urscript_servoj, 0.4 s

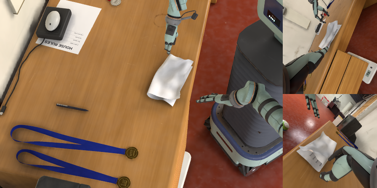R joints 4 63 -10 129 75 -69 26, 386 -278 833, -1 0 -100, 83 56 -1, 25, tips 13 13 105, 13 65 106, 5 37 62. L joints 76 52 -96 128 38 -61 70, 392 64 812, 21 12 -97, -50 87 0, 25, tips 47 -87 63, 23 -121 81, 4 -129 86. Torso joints 229. Camera 953 577 2253, -21 -45 -87, -85 52 -6
servoj([0.0666, 1.1021, -0.1817, 2.2447, 1.3145, -1.2111, 0.4452]) # right
rq_move(174) # right
set_thumb([0.013, 0.013, 0.105]) # right
set_index([0.013, 0.065, 0.106]) # right
set_middle([0.005, 0.037, 0.062]) # right
servoj([1.3311, 0.9139, -1.6804, 2.2321, 0.6616, -1.0708, 1.2201]) # left
rq_move(175) # left
set_thumb([0.047, -0.087, 0.063]) # left
set_index([0.023, -0.121, 0.081]) # left
set_middle([0.004, -0.129, 0.086]) # left
set_torso([0.229])

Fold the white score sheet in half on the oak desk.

servoj([0.2085, 1.0614, -0.2590, 2.1661, 1.3115, -1.2576, 0.4820]) # right
rq_move(188) # right
set_thumb([0.013, 0.015, 0.104]) # right
set_index([0.013, 0.062, 0.106]) # right
set_middle([0.005, 0.036, 0.062]) # right
servoj([1.3303, 0.9146, -1.6800, 2.2346, 0.6606, -1.0728, 1.2218]) # left
rq_move(176) # left
set_thumb([0.047, -0.087, 0.062]) # left
set_index([0.022, -0.121, 0.081]) # left
